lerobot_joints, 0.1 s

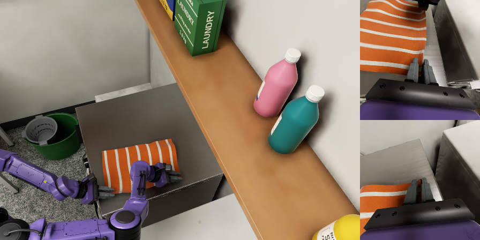R joints 77 60 66 84 5 71 94, 587 -520 22, 48 -62 -62, -79 -61 0, 13. L joints 48 -8 86 77 -156 -53 -113, 398 -289 22, 46 -64 -62, -82 -58 0, 14. Torso joints 829. Camera 57 -666 1235, 55 17 -82, 39 -92 7
{"right_j1.pos": 77.4, "right_j2.pos": 60.5, "right_j3.pos": 65.9, "right_j4.pos": 84.3, "right_j5.pos": 4.7, "right_j6.pos": 71.5, "right_j7.pos": 94.3, "right_grip.pos": 14, "left_j1.pos": 48.4, "left_j2.pos": -8.4, "left_j3.pos": 85.6, "left_j4.pos": 77.3, "left_j5.pos": -156.5, "left_j6.pos": -52.6, "left_j7.pos": -112.5, "left_grip.pos": 15, "t1.pos": 829.3}

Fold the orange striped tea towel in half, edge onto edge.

{"right_j1.pos": 77.3, "right_j2.pos": 59.4, "right_j3.pos": 66.1, "right_j4.pos": 83.2, "right_j5.pos": 5.3, "right_j6.pos": 71.4, "right_j7.pos": 94.1, "right_grip.pos": 7, "left_j1.pos": 48.9, "left_j2.pos": -7.8, "left_j3.pos": 85.6, "left_j4.pos": 77.5, "left_j5.pos": -156.1, "left_j6.pos": -52.1, "left_j7.pos": -112.8, "left_grip.pos": 8, "t1.pos": 829.2}
